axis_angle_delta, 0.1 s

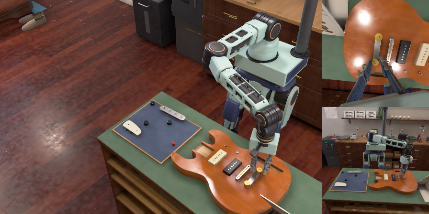R 517 311 924, -1 0 -100, 36 -93 0, 29. Base. Camera 1390 715 2097, -51 -54 -67, -68 73 -7

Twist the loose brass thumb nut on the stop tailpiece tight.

position: 0.0 0.0 0.0; rotation: 0.01 0.00 1.00 23.8; gripper: 2.9
base: 0.0 0.0 0.0
